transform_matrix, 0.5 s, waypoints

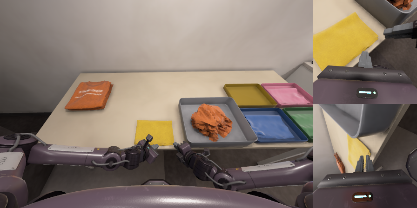R 357 -121 52, 67 36 -65, -57 -30 -76, 7. L 351 -8 51, 47 -47 -74, -71 -71 0, 0. Base. Head 0 50. Camera 129 -16 697, 64 1 -77, 0 -100 -1
right matrix: 0.472 -0.570 0.673 0.357 -0.882 -0.304 0.361 -0.121 -0.001 -0.764 -0.646 0.052; gripper: 0.007
left matrix: 0.526 -0.706 0.474 0.351 -0.524 -0.708 -0.474 -0.008 0.670 0.001 -0.742 0.051; gripper: 0.000
base: 0.000 0.000 0.000
head: 0.001 0.874

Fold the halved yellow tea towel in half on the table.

right matrix: 0.475 -0.572 0.669 0.355 -0.880 -0.308 0.362 -0.122 -0.001 -0.760 -0.650 0.055; gripper: 0.008
left matrix: 0.522 -0.712 0.469 0.351 -0.532 -0.702 -0.474 -0.007 0.667 -0.002 -0.745 0.051
